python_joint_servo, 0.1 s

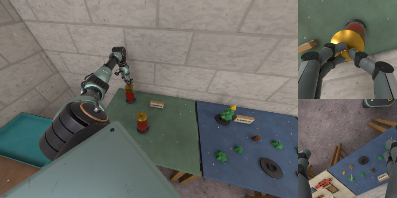R joints 28 104 112 -67 111 113, 342 -461 498, 0 0 -100, 0 100 0, 126, tips 0 -75 146, 12 74 147, -12 74 147. L joints 33 60 52 55 -102 -113, 443 672 208, 3 -14 -99, -14 98 -14, 3, tips 0 10 145, 12 -10 146, -12 -10 146. Torso joints 778. Base. Head 47 47. Camera 107 60 740, 46 51 -73, 74 -68 0
right.servo_j([0.490, 1.808, 1.950, -1.166, 1.938, 1.967])
right.gripper.move(0.126)
right.move_thumb(0.000, -0.075, 0.146)
right.move_index(0.012, 0.074, 0.147)
right.move_middle(-0.012, 0.074, 0.147)
left.servo_j([0.568, 1.047, 0.912, 0.968, -1.788, -1.968])
left.gripper.move(0.003)
left.move_thumb(0.000, 0.010, 0.145)
left.move_index(0.012, -0.010, 0.146)
left.move_middle(-0.012, -0.010, 0.146)
torso.move(0.778)
base.move(0.000, 0.000, 0.000)
head.move(0.829, 0.813)

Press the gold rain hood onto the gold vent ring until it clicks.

right.servo_j([0.491, 1.808, 1.951, -1.165, 1.939, 1.968])
left.servo_j([0.587, 1.044, 0.876, 0.941, -1.778, -2.003])
left.gripper.move(0.000)
left.move_thumb(0.000, -0.005, 0.138)
left.move_index(0.012, 0.002, 0.142)
left.move_middle(-0.012, 0.002, 0.141)
head.move(0.827, 0.812)
